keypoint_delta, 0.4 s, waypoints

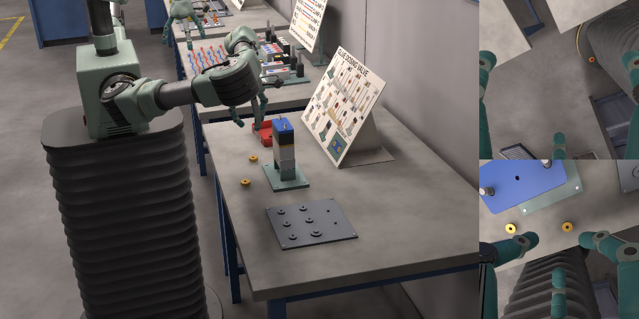R -11 660 1529, 6 100 1, -67 5 -74, 51, tips 0 -35 147, 29 17 147, -29 17 147. L -233 540 2026, 0 100 0, 25 0 -97, 142, tips 0 82 147, 71 -41 147, -71 -41 147. Base. Camera 864, -3 45 89, 100 7 0

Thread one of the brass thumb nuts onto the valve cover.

R474577491439503482538496512t500511497i486492495m514492495 L501500500499501501499500501
